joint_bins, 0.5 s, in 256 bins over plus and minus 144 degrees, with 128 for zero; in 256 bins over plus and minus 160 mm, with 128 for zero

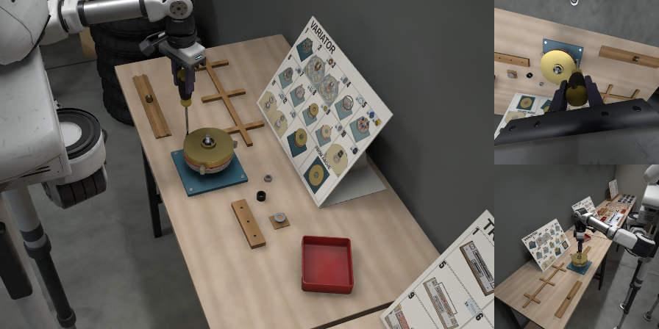R joints -104 103 73 118 70 99 -42, 533 272 1083, 0 0 -100, -41 91 0, 31. Torso joints 669. Base. Camera 248 -831 1982, 26 64 -72, 93 -36 3

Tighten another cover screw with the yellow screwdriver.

128 128 128 127 128 128 184 0 127 128 128 128
